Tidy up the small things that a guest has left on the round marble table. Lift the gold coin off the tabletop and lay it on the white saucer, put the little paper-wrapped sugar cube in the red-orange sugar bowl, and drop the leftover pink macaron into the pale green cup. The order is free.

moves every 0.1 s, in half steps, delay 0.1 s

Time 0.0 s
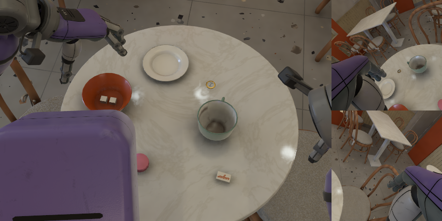C558 R567641327500600500583500556096t515488623i521606624m504606625r487607622e563621245 L466649369500600500417500444096t515512623i521394624m504394625r487393622e401660355

hold
Lm500502500
Li498500500m500519499r500511501
Li496500500m500544485r500542494
Li495500500m502554462r502563467
Lm502539457r503549448
Li498500500m502516471r502521458
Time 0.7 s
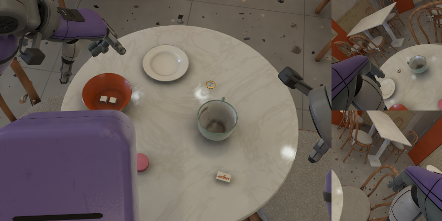C558 R567641327500600500583500556096t515488623i521606624m504606625r487607622e563621245 L466649369500600500417500444075t515512623i516395624m505449597r489452600e401660355

Lr501502478
Lm500501494
Li500501500m500500495
L509508504t500494502i500506502r500500499
L522522513t500489501i500511501
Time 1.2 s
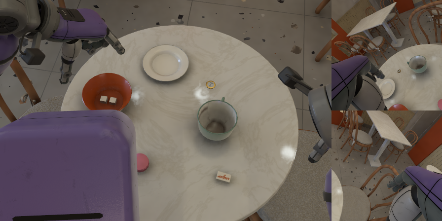C558 R567641327500600500583500556096t515488623i521606624m504606625r487607622e563621245 L466649369500600500417500444071t515512623i515396624m506457575r490460567e401660355

L540542527t500489501i500515498
L555556537t500490499i500511495
L563568543t500491495i500510488
L567572545t500489489i501511485
L567574545t500489484i501511489
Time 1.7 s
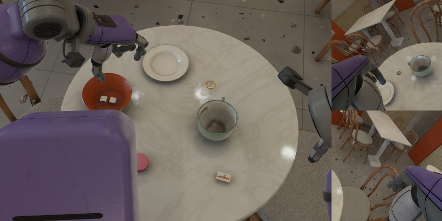C558 R567641327500600500583500556096t515488623i521606624m504606625r487607622e562621245 L479662377499600499417499444042t516494622i516418616m506457574r490460566e402660355

L568574547t501490487i501505495
L568574547t500493493i500502499
L569576546t500497497i500503499
L568574543t500498499i500501499
L569574546t500496499i500504498m500500499r500500499
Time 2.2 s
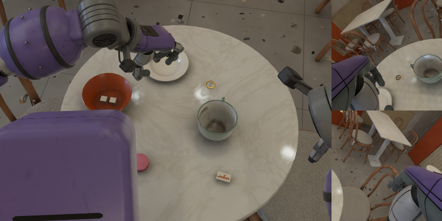C558 R567641327500600500583500556096t515488623i521606624m504606625r487607622e562621245 L496681389499600499417499444025t516481606i516427608m506457574r490460566e405651357

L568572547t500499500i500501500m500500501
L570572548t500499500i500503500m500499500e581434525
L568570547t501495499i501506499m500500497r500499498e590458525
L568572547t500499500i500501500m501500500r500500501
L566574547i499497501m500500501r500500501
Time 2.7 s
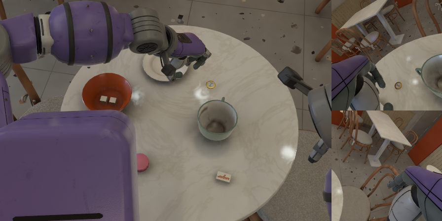C558 R567640327500600500583500556096t515488623i521606624m504606625r487607622e562621245 L514700400499600499417499444017t516477606i517432606m506456572r490460565e422634363

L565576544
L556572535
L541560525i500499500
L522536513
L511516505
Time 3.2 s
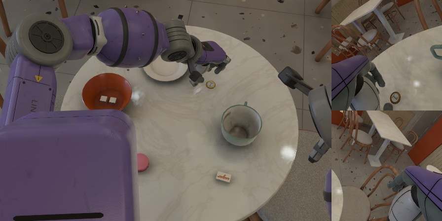C558 R567641327500600500583500556096t515488623i521606624m504606625r487607622e563621245 L527717409499600499417499444021t516478606i517428608m506456574r490460566e445635367

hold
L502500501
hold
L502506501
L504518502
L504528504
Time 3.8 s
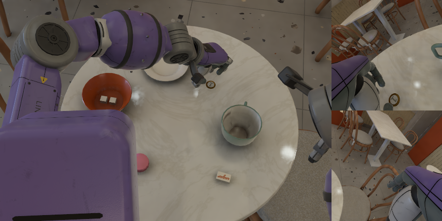C558 R567641327500600500583500556096t515488623i521606624m504606625r487607622e563621245 L528718409500600500417500444021t516478606i517428608m506456574r490460566e447637367

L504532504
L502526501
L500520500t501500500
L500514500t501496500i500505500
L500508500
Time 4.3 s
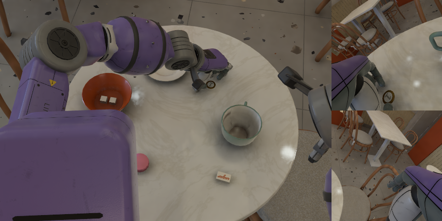C558 R567641327500600500583500556096t515488623i521606624m504606625r487607622e563621245 L528725410500600500417500444021t516478606i517428608m506456574r490460566e450640367

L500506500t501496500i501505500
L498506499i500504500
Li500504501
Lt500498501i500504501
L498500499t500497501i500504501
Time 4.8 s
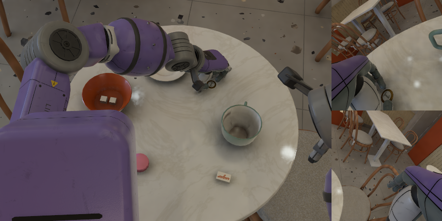C558 R567640327500600500583500556096t515488623i521606624m504606625r487607622e563621245 L529725410500600500417500444013t517473606i517434607m506456574r490460566e451640367

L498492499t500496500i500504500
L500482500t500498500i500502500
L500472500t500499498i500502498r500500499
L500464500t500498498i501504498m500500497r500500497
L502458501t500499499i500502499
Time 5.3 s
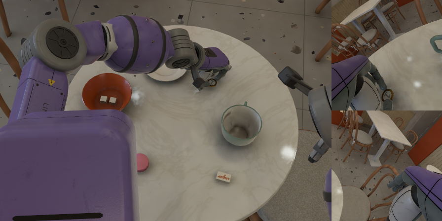C558 R567641327500600500583500556096t515488623i521606624m504606625r487607622e563621245 L529722410500600500417500444010t517472607i518436608m506456574r490460566e450639367

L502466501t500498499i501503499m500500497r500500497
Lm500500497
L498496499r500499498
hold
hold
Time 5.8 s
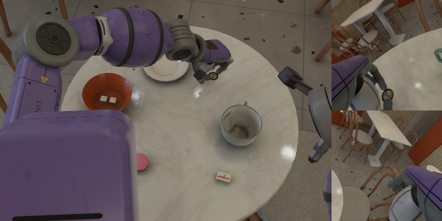C558 R567641327500600500583500556096t515488623i521606624m504606625r487607622e563621245 L529716410500600500417500444010t518471607i518436608m506456569r490459561e448636367

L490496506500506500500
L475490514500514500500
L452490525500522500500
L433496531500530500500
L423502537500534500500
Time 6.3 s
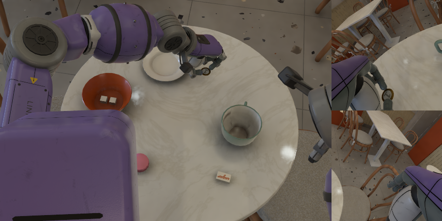C558 R567641327500600500583500556096t515488623i521606624m504606625r487607622e563621245 L522714413500600500411500454010t518471607i518436608m506456569r490459561e443639367

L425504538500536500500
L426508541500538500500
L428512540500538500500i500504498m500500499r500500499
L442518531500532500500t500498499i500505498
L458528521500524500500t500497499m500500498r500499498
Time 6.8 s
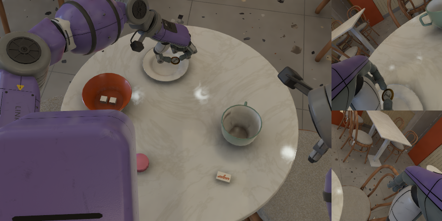C558 R567641327500600500583500556096t515488623i521606624m504606625r487607622e563621245 L503716423500600500401500483010t518471607i518436608m506456568r490459560e434648367

L476534512500516500500m500500498
L491534504r500499498
L497526501t500498499i500502499r500501500
L503514499t500500499i500499500m500500501r500501501
L500506500t500501500
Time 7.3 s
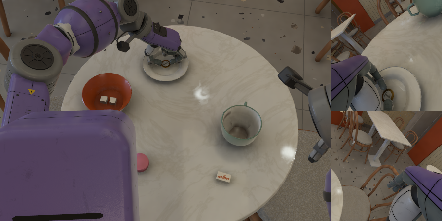C558 R567641327500600500583500556096t515488623i521606624m504606625r487607622e563621245 L499723426500600500400500493010t518471607i518436608m506456566r490458559e438653368

Lt500502500i500498500
Lt499504500i499495500m500500502r500500502
Lt499506501i499493500m500500504r500501504
Lt499504500m500500505r500501505
Lm500500504
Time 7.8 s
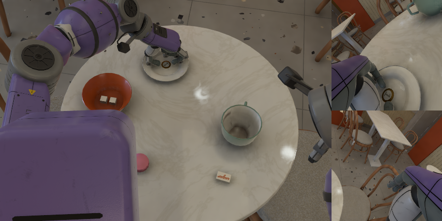C558 R567641327500600500583500556096t515488623i521606624m504606625r487607622e563621245 L499724426500600500400500492019t517477607i517430608m506456570r490459562e438654368

L500486500500504500500m500500503r500500502
L499468497500508500500r500500501
L497458487500516500500r500500501
L496460473500528500500
L494468463500534500500
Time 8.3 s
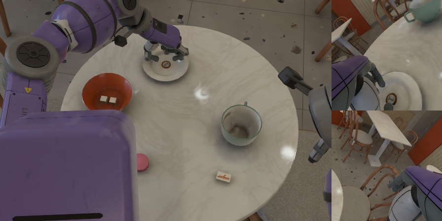C558 R567641327500600500583500556096t515488623i521606624m504606625r487607622e563621245 L499717424500600500400500501020t517478607i517428608m506456574r490460566e437652368

L491478460500532500500
L495488470500522500500
L496496485
hold
hold
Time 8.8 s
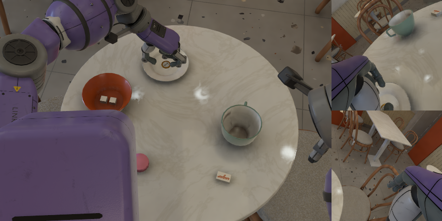C558 R567641327500600500583500556096t515488623i521606624m504606625r487607622e563621245 L497713417500600501402500520020t517478607i517428608m506456574r490460566e433649367

hold
Lt501501502i500498503
Lt501507510i498490512
Lt503520516i498478516
Lt499529513i499472510
Lt499524506i501483504
Lt497514500i501490499
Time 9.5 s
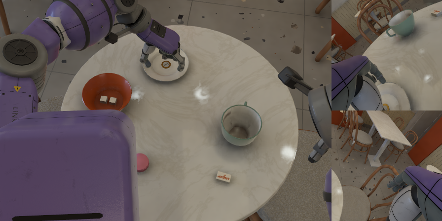C558 R567641327500600500583500556096t515488623i521606624m504606625r487607622e563621245 L497713417500600500402500520053t518498623i514404625m506456574r490460566e433649367

hold
hold
L496484485500506500500t499496501i500501500
L493470465500514500500t499490501i500506502
L486466435500522500500t500487501i500511502
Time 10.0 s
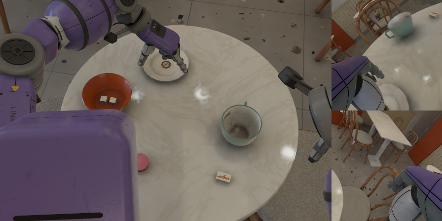C558 R567641327500600500583500556096t515488623i521606624m504606625r487607622e563621245 L497711415500600500403500523068t515509624i515395624m506456574r490460566e432649367

L483472409499526502500t500488500i500515501
L480482396497528501500t500490500i500512500
L480488389498530499500t500495500i500509500
L478496388498530499500t500494500i500504500
L477500390498530499500t500495500i500504500
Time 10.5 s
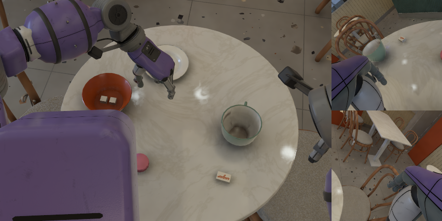C558 R567641327500600500583500556096t515488623i521606624m504606625r487607622e563621245 L492706391500600501411500545043t515493625i515414626m506456574r490460566e415648362

L477502390497530501500i500503500
L478504388497530501500t500497500i500503500
L480510389497530501500t501488499i501512499m500500498r500500498
L480516394497530501500t500499500i500502500m500500501r500500501
L483520418498524499500t500503500i500497500m500500501r500500501
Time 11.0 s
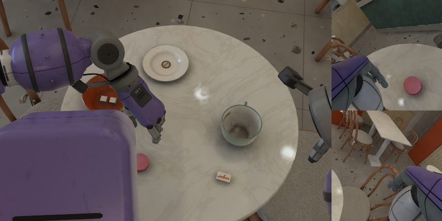C558 R567641327500600500583500556096t515488623i521606624m504606625r487607622e563621245 L486707362500600501426500567027t516482624i516424625m506456573r490460565e403652356

L488522443498518499500i499494500
L494516468
L499506488499504502500
L500500500
hold
